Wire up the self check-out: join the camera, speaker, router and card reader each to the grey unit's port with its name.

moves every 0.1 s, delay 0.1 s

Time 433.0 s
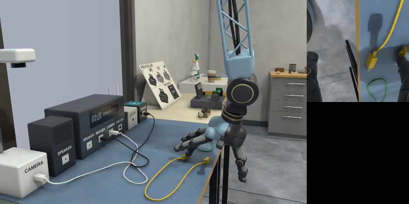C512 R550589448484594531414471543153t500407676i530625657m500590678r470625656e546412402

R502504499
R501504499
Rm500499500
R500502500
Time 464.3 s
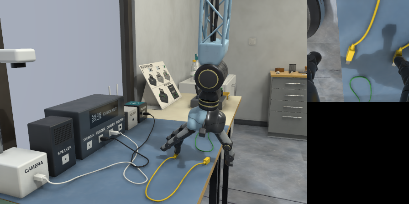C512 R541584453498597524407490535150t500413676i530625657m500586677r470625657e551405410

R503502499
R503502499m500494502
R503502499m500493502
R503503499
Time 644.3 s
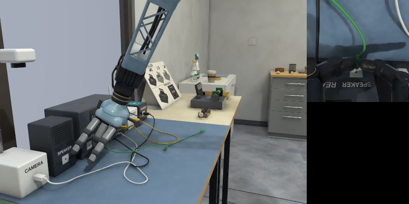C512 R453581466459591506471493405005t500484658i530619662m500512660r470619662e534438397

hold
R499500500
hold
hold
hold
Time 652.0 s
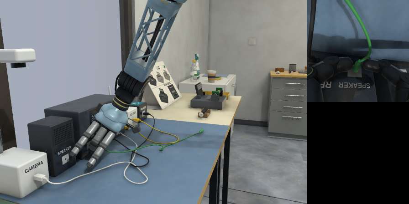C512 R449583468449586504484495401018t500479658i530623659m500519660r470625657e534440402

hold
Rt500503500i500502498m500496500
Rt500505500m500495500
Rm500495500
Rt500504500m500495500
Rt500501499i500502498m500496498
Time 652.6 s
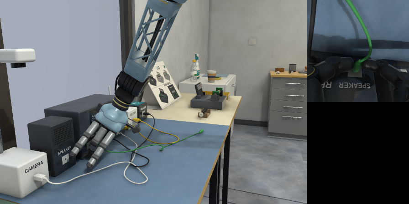C512 R449583468448586504484495401010t500482658i530622659m500516660r470625657e534440402

Rt500506496i500499501m500488493r500496503
Rt500511492i500496504m500481487r500493506
Ri500492506m500480488r500493506
Rt500512494i500491507r500492506
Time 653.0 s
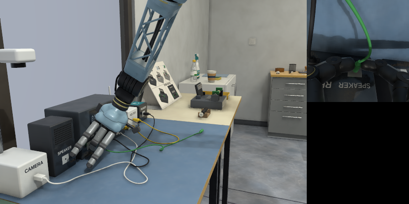C512 R449583468448586504484495401007t500484657i530619662m500513659r470620661e534440402

Ri500492506m500481490r500492506
Rt500511495i500492505m500482490r500492506
Rt500510495i500494504r500492505
Rt500509495i500495503m500484491r500492505
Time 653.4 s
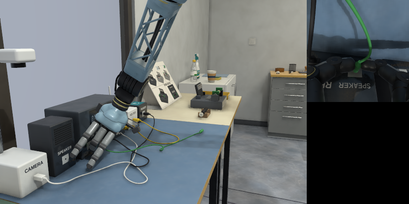C512 R449583468449586504484495401006t500484657i530608670m500513659r470611668e534440402

Rt500508496i500494503m500485492r500492505
R498500501i500496502m500486493r500492504
R495500501t500507496i500496502
R493499502i500495502m500487493r500496502
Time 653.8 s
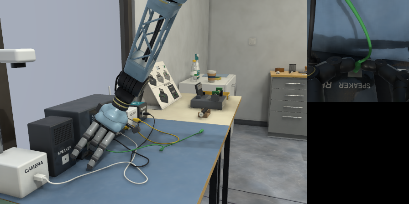C512 R449583468449586504484495401006t500484657i530602673m500513659r470601674e534440403

R491499502r500495502
R492499502i500496502m500486493
Rt500507497i500496502m500484491
R496499501t500508497m500483491
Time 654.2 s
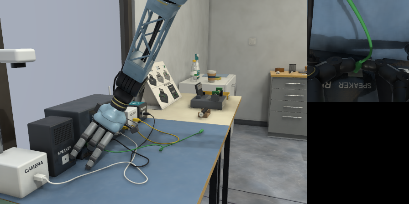C512 R447583468448586504484495401006t500485656i530597675m500514659r470596675e533441403

hold
hold
hold
Ri500514492r500514492
hold
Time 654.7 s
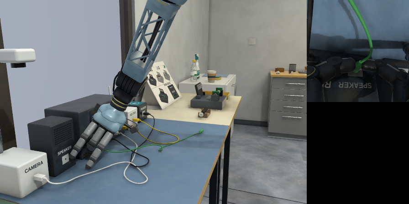C512 R447583468448586504485495401006t500485656i530597675m500514659r470598674e533441403

Ri500514492r500514492
Ri500513491r500513491
Ri500513491r500513491
Ri500512491r500512491
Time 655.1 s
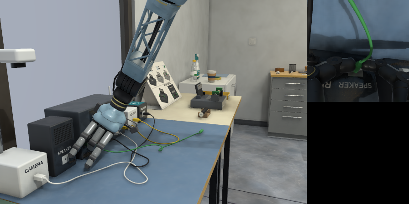C512 R447583468448586504484495401006t500485656i530615664m500514659r470617663e533441403

Ri500508493r500509493
Ri500507494
hold
hold
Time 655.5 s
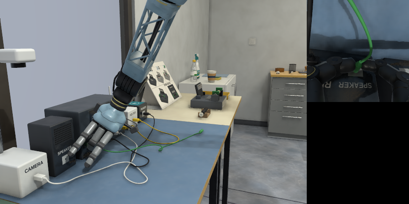C512 R447583468448586504484495401006t500485656i530626655m500514659r470625657e533441403

R495499501
R494499502
R494499502
hold
hold
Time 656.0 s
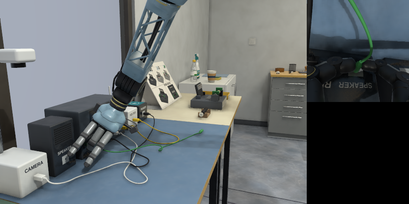C512 R447584468448586504484495401006t500485655i530626655m500514659r470625657e533441403

hold
R496498500
R498498500
R500499499
R501499499
R503499499
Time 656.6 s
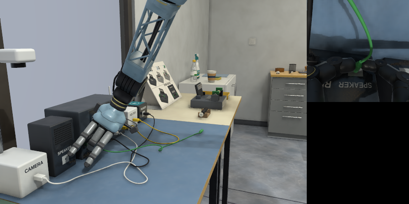C512 R447583468448585504484495401006t500485656i530626655m500514660r470625657e533441403

R504500498
hold
hold
hold
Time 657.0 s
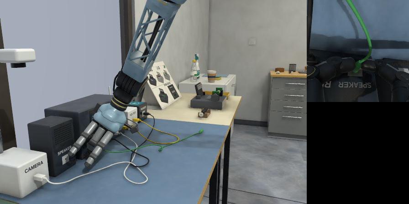C512 R448583468448586504484495401006t500484657i530626655m500513661r470625657e533440403

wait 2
R501500499
R500500500
R500500500
hold
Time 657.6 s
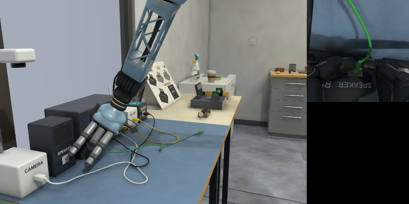C512 R448583468449586504484495401006t500484657i530626655m500513660r470625657e534441403

hold
Rt500504498m500491495
R500499500t500501500m500499500r500501500
Rt500499500m500501500r500501500
hold
Rt500499500m500500499
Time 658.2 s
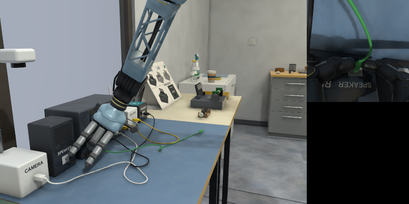C512 R448583468448586504484495401010t500483657i530626655m500515661r470626656e534441403

Rt500499500m500500499r500499501
Rt500494500m500504499
Rt500491501i500499501m500508499
Rt500491501
Rt500495501m500504500
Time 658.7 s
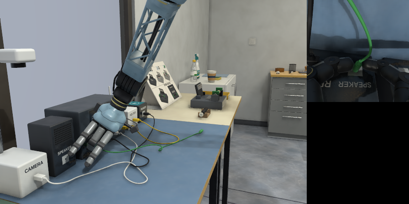C512 R447583468448586504484495401017t500479657i530626655m500519660r470625656e534441403

Rt500497501i500499501
Rt500497501m500499500
hold
hold
R501500502
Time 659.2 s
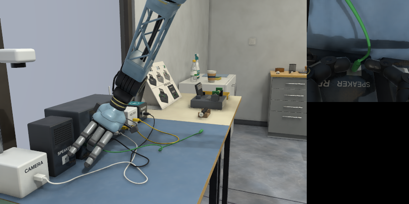C512 R447583468449586504484495401025t500474657i530625657m500522660r470625657e534440403

R501499502
R503496501t500498501
R505491500
R507485498t500499501
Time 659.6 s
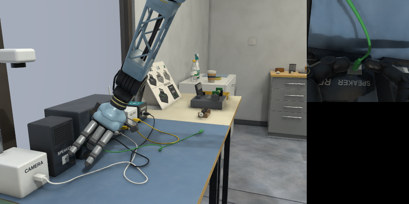C512 R448581468448586504484495401026t500473658i530625657m500522660r470625657e534439402

R509481496500500500500t500501500
R511478496t500502500
R515478496
R516480496500500500500t500502500
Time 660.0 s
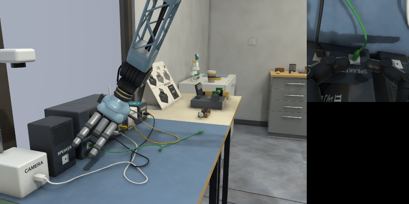C512 R453573467448585504484495401025t500474658i530625657m500522660r470625657e537430400

R515485497
R510491499
R505496500
hold
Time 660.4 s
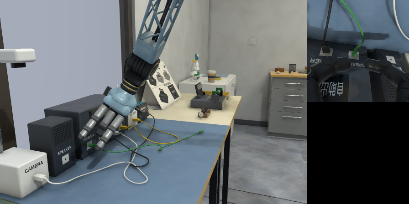C512 R457569466448585504484495401024t500475658i530625657m500522660r470625657e539425399

hold
hold
R506499504500503500500
R513498507500506499500
R522496511499509499500
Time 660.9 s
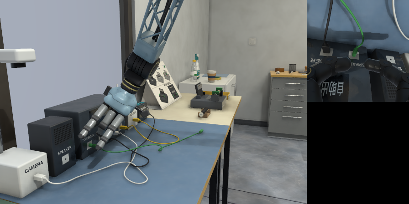C512 R459568467448585505482495402023t500476658i530625657m500522660r470625657e540424399

R528495514499512499500e505489497
R533494518499515499500
R535494518499516498500
R536495519499516498500
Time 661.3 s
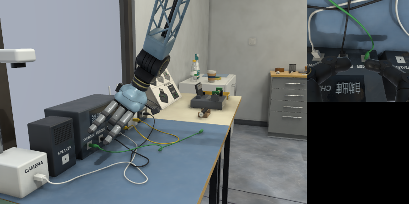C512 R470566473451586513465494407023t500476658i530625657m500522660r470625657e542419398

R535496519499516498500
R533496518499516498500e506490501
R532497518499517499500
R531498518499517499500
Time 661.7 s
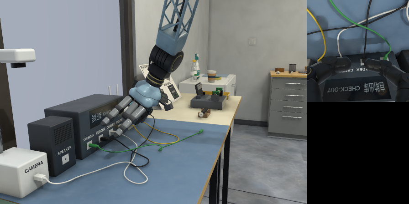C512 R483565480456587521447494415023t500476658i530625657m500522660r470625657e544415399

R530500518499517499500
R528501518499517499500
R528501517500517499500
R528501517500518499500
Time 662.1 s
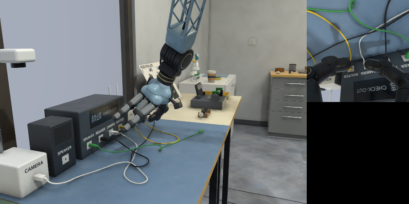C512 R495565487463588529428492431023t500476658i530625657m500522660r470625657e546412401

R528502517499518500500
R526502517499518500500
R525503517499518500500
R525504516499518499500
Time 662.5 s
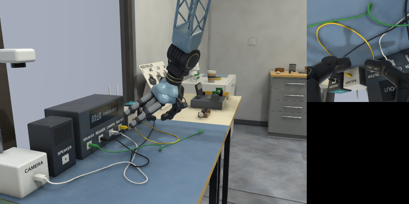C512 R506565495471588537413492451023t500476658i530625657m500522660r470625657e547410405

R524505516499518499500
R523504516499518500500
R523504516499518500500
R523504516499517499500
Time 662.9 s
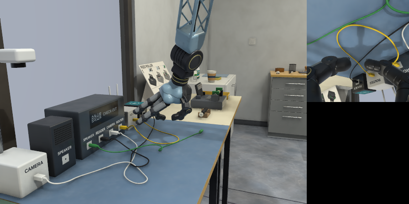C512 R517567502482589542403491477023t500476658i530625657m500522660r470625657e549407416

R523505516499516499500
R522506516499516500500
R521506514499515500500
R521506515499514500500
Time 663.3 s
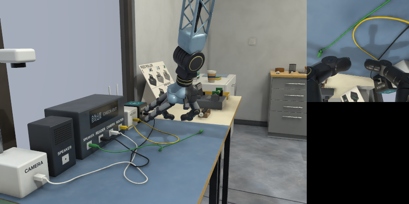C512 R526569509492590544400491501023t500476658i530625657m500522660r470625657e552406426

R521506516499513500500
R520506515499513500500
R519506514499512500500
R518507514499510500500
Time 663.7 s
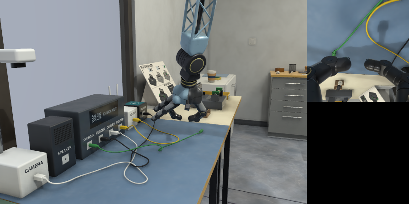C512 R534571514500590543402491517023t500476658i530625657m500522660r470625657e553407433

R518508513500510500500
R518509513500509500500
R518510512499509500500
R517510513499508500500
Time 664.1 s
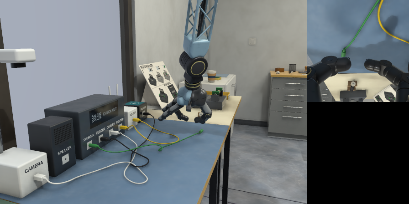C512 R542575520506590542406491532023t500476658i530625657m500522660r470625657e554410442

R516510513499508500500
R515510511500507500500
R514510510500506500500
R512508508500505500500
